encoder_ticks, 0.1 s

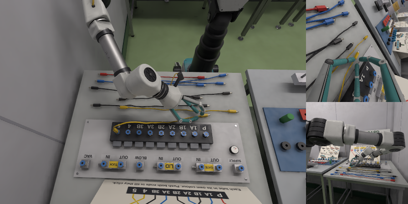R joints 72 74 -90 97 -49 49 159, 526 -200 32, 15 72 -68, 92 15 37, 15, tips 0 -14 200, 12 7 199, -12 7 200. Torso joints 303. Base. Camera 762 -381 654, -43 0 -90, 3 100 -1
2862,2888,1021,3157,1490,2603,3862,15,0,-14,200,12,7,199,-12,7,200,303,0,0,2048

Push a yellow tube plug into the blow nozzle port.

2860,2887,1020,3156,1490,2600,3862,15,0,-14,200,12,7,199,-13,7,199,303,0,0,2048
